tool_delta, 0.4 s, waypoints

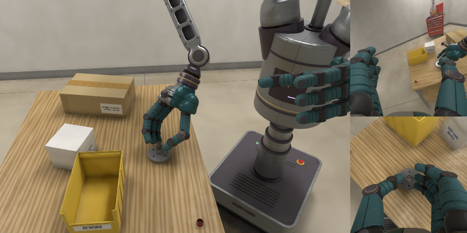R -42 694 760, -40 78 -47, -77 0 64, 35, tips 0 -32 230, 37 31 234, 0 31 234, -37 31 234. L 269 328 549, -98 18 -7, 0 36 93, 202, tips 0 120 232, 37 -117 234, 0 -117 234, -37 -117 234. Camera 767, 1 60 80, 100 -2 0

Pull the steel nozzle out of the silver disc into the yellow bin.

R498500502500500500487t500509500i500492500m500492500r500492500 L500500500500500500500
